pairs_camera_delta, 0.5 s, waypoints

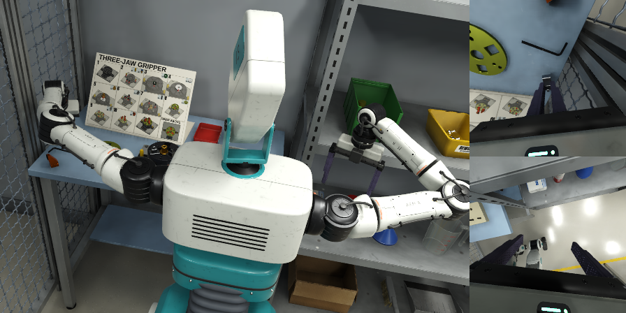R 349 95 1297, -12 81 58, 87 36 -32, 128. L -654 -108 1591, -22 43 87, -96 5 -27, 15. Base. Camera 969, 12 -81 -58

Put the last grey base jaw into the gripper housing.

L: position x=+180 y=-8 z=-45 rotation rx=-1.1 ry=+7.4 rz=+5.2 grip=-15 | base forward=+0 left=+0 turn_left=+0.0
